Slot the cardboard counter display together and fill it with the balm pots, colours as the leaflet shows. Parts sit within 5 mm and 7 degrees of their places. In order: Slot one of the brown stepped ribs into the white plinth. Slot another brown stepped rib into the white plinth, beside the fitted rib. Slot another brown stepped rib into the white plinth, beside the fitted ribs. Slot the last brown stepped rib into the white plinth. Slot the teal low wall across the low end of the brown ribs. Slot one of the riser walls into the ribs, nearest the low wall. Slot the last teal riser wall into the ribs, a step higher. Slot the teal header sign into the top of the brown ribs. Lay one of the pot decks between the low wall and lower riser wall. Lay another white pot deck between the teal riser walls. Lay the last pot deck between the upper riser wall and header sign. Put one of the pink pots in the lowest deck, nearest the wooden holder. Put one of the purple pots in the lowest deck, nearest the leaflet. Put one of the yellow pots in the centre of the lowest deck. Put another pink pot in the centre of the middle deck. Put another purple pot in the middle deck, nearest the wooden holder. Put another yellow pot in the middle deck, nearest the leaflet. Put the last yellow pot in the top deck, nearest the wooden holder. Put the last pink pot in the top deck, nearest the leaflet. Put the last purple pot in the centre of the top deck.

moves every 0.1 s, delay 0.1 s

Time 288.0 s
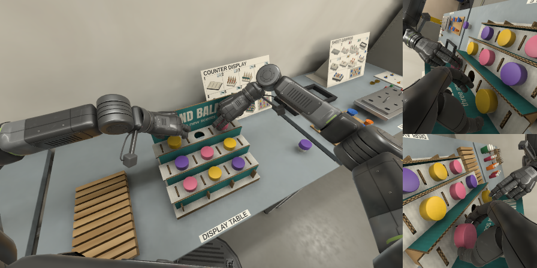C549 R523608360471590534424500435043t515518624i524576626m506576625r490543556l478542551e597572301 L477602339493588547401500486056t515489624i524417625m506417625r490459566l479460560e383564291 E504549

R501505499
R500501499
hold
hold
Rt500507499i500496499m500497499 L502484497
Rt500499500i500499500m500499500 L503469495499499500500
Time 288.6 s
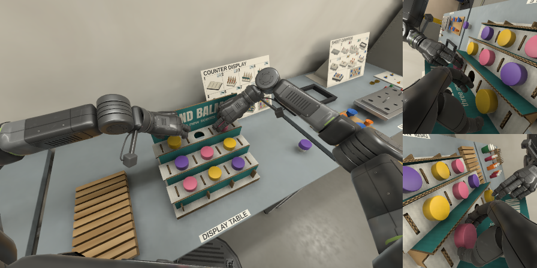C549 R523609360471590534424500435043t515518624i523576625m506576625r490543556l478542551e597573301 L477602339493588547401500486056t515489624i524417625m506417625r490459566l479460560e383564291 E504549

R501494499i500501500m500501500e501494501 L504456490498494500500
R501488499t500499500i500502500m500502500 L505453485496489500500
R500481499t500499500i500503500m500503500 L504449481494485500500e511472516
R503479498501501500500t500501500i500501500m500501500e500495503 L502451479493484500500e512469515
R518479495503505499500t500494500i500505500m500505500r500499502l500499501e518491492 L497454479494483499500
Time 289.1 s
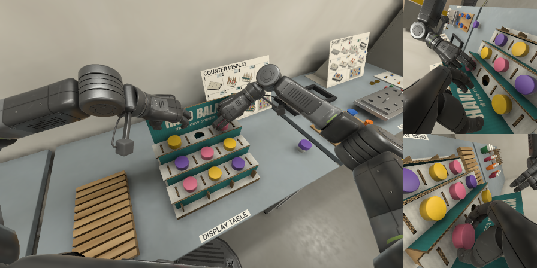C549 R523607360471590534424500435047t515516624i524578625m506578625r490543556l478542551e597571301 L478585335489590542403499476056t515489624i524417625m506417625r490459566l479460560e386555296 E504549

R536482492505510498500t500490500i500509500m500509500r500497503l501497503e535491479 L493458479494482499500
R554486490506514498500t500491500r500498506l500499504e546491468 L488463481494482498500
R563492489506517498500m500504500r500499504l500499503e547493461 L484467483494482498500
R567498490506518498500l501499506 L478471487494482497500
R568501492505518497500r500500502 L473474490494482496500
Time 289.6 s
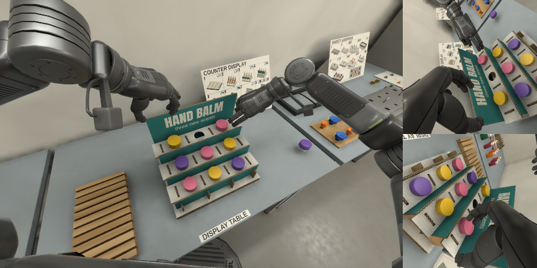C549 R542598357481587545414507450066t515507625i524587625m506587625r490540561l478540554e614567289 L473562324480595526416497445056t515489624i524417625m506417625r490459566l479460560e388541297 E504549

R567506494504517497500r500500502 L469479493494483496500
R567509496503518498500r500500502 L468483495495484497500
R566514497502518499500r500500502e523495459 L472487497497487497500
R566517499501518499500r500500502e518494464 L478490497498490498500
R565522501500518500500r500500502e513497470 L487494498
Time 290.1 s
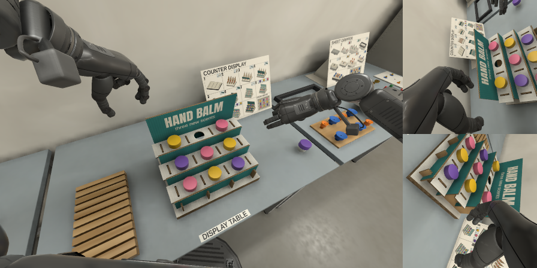C549 R578602355500584554403512480066t515506624i524587625m506587625r490540564l479539559e630565267 L459552320481598512435497424056t515489624i524417625m506417625r490459566l479460560e381538289 E504549

R563526504500519502500e509500476 L495497499499498500500
R560532506499519503500
R557536508498519504500
R549539509498518505500
R539538509499517506500
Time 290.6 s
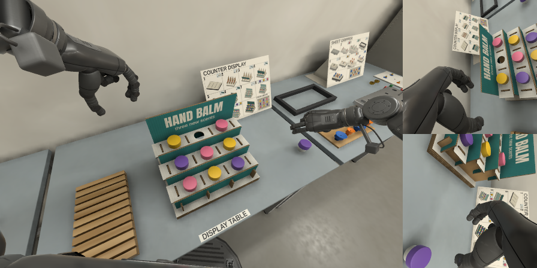C549 R609617358514585550401508513066t515506624i524587625m506587625r490540566l479539559e634566257 L455551320482598509439496421056t515489624i524417625m506417625r490459566l479460560e379538287 E504549

R526535507499514505500
R516528505499510504500
R507516502500505502500
R501505500500502501500
hold
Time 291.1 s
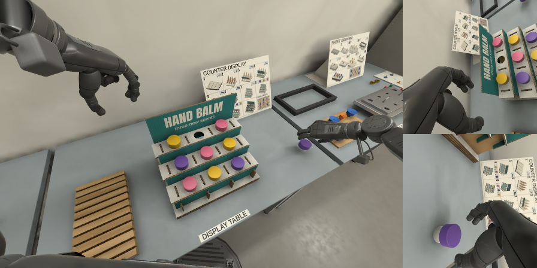C549 R623633361516588545406500533066t515506624i524587625m506587625r490540566l479539559e631573259 L455551320481598509439496421056t515489624i524417625m506417625r490459566l479460560e379538287 E504549

hold
hold
hold
R498499500 L498500500
hold
hold
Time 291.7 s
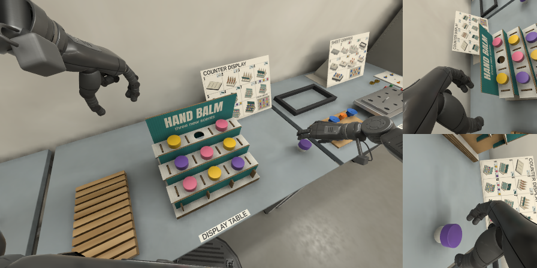C549 R623633361516588545406500534066t515506624i524587625m506587625r490540566l479539559e631573259 L455551320481598509439496421056t515489624i524417625m506417625r490459566l479460560e379538287 E504549

R499498500
hold
hold
R500506500
R501514500
R500517500
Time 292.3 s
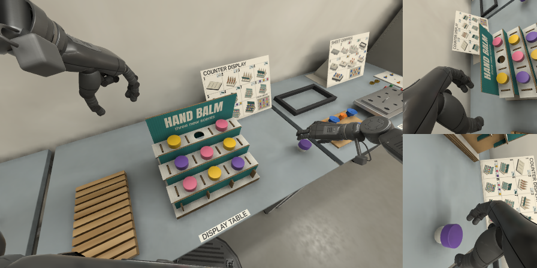C549 R623635361516588545406500533066t515506624i524587625m506587625r490540566l479539559e631573260 L455551320481598509439496421056t515489624i524417625m506417625r490459566l479460560e379538287 E504549

R500516500t500503500i500497500m500497500
R499514499i500498500m500499500
R499511499t500507500i500496500m500497500r500500499l500500499
Rt500499500i500499500m500499500r499500500l500500501
Rt500504500i500497500m500497500l500501500
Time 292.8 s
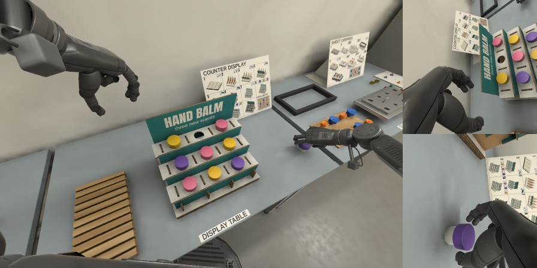C549 R623642361516588545406500533061t515509624i524585625m506585625r490540566l479539559e629577261 L455551320481598509439496421056t515489624i524417625m506417625r490459566l479460560e379538287 E504549

Rt500499500i500499500m500499500r500500501l500500501
Rt500505500i500495500m500495500
Rt500510500i500490500m500490500
Rt500511500i500488500m500488500
Rt500502500i500499500m500497500
Rt500504499i500500499r500500499l500500499
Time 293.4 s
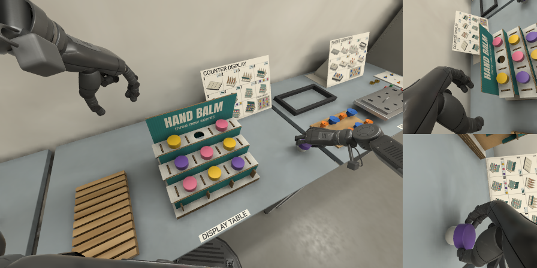C549 R623642361516588545406500533045t515516625i524576625m506577625r490540566l479539560e629578261 L455551320481598509439496421056t515489624i524417625m506417625r490459566l479460560e379538287 E504549

Rt501510498i499498499m500499499r500500497l501500497
Rt501512498i499495499m500496498
Ri499494499r500500497l501501497
R499496500t500512498i500491499m500493498r500500497l501500497
R499491500m500493499r500500497e502493500
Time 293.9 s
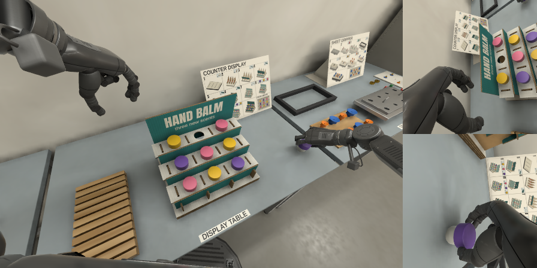C549 R623642361516588545406500534043t515518624i523577625m506576625r490540563l479539557e629578261 L455551320481598509439496421056t515489624i524417625m506417625r490459566l479460560e379538287 E504549

R500485499r500500497l500500498
R500480499i499493499r500500497l500500498
R499478499
R499478499r500501498l500501498
R499483499
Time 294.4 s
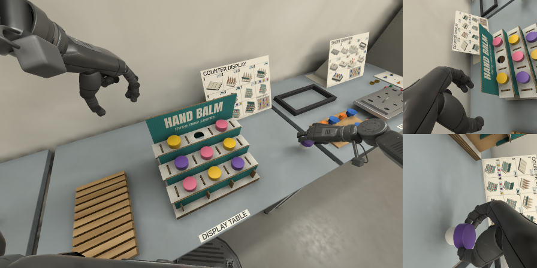C549 R623636361516588545406500534043t515518624i524576625m507575625r490540559l479539553e631574260 L455551320481598509439496421056t515489624i524417625m506417625r490459566l479460560e379538287 E504549

R499490500
Rt501512498r499501499l500501499
hold
R499499499
Rr500501499l500501499
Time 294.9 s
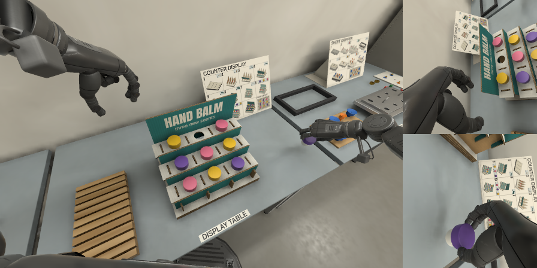C549 R623631361516588545406500534042t515518624i524575625m507575625r490541557l479541552e631572260 L455551320481598509439496421056t515489624i524417625m506417625r490459566l479460560e379538287 E504549

R498497499
R490486499500499500500
R481474499499497501500
R470464499496494502500
R461460499494491502500
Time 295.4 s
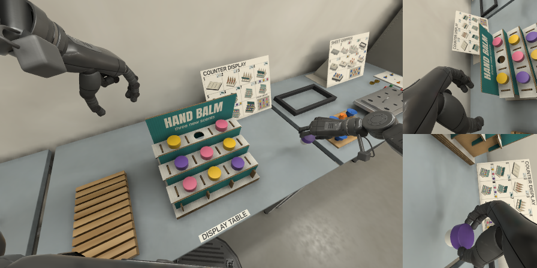C549 R619627361515588545405500532042t515518624i524575625m506575625r490542556l478542551e632571259 L455551320481598509439496421056t515489624i524417625m506417625r490459566l479460560e379538287 E504549

R452458499493488502500e496488518
R449459498492487502500e494487521
R447462498493487502500
R446464497494488502500
R444466496495487501500
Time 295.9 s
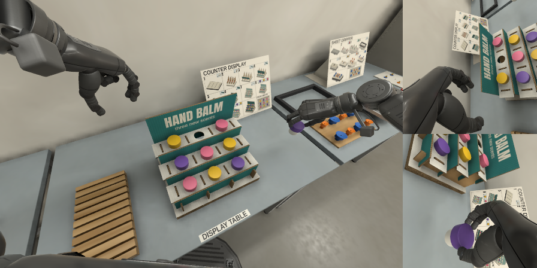C549 R599609360505593537401500515042t515518624i524575625m506575625r490542556l478542551e630565267 L455551320481598509439496421056t515489624i524417625m506417625r490459566l479460560e379538287 E504549

R443467495495486500500
R441470495496486500500
R440473494497486500500e480492530
R439477493499485501500e479491529
R438480492500485501500
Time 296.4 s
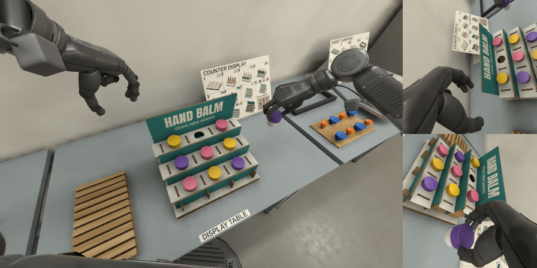C549 R567592358496596529401499489042t515518624i524575625m506575625r490542556l478542551e622562282 L455551320481598509439496421056t515489624i524417625m506417625r490459566l479460560e379538287 E504549

R438485491501485501500t502512498r500501500
R437488490502484501500
R437493489504483501500
R437498488505483502500e469503524
R439505487507483503500e471505520
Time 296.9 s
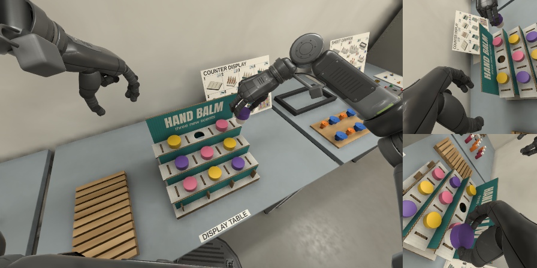C549 R538585354488595528406499465042t516518624i524575625m506575625r490543556l478542551e608561296 L455551320481598509439496421056t515489624i524417625m506417625r490459566l479460560e380538286 E504549

R442512487508482504500e471511517
R449519488509483506500e475517512
R457523489508486506500e479519508
R470523493506491504500
R480521496
